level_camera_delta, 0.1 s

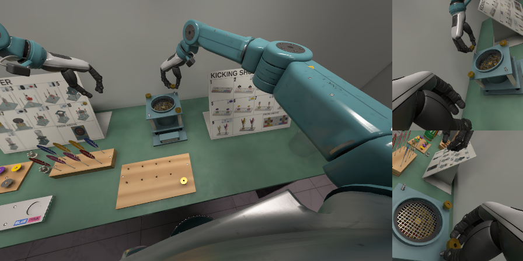R -104 343 513, 0 100 0, -97 0 23, 18, tips 15 31 125, 21 64 125, 4 64 125. L -358 281 384, 0 100 0, -57 0 -82, 19, tips 15 -30 125, 21 -64 126, 4 -64 125. Base. Head -19 53. Camera 534, 0 80 60, 100 0 0

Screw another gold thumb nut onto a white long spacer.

R500507503501500500485t500507498i500496499m500497499 L500500500500500500501t500500500i500500500m500500500 B500500500 E501500
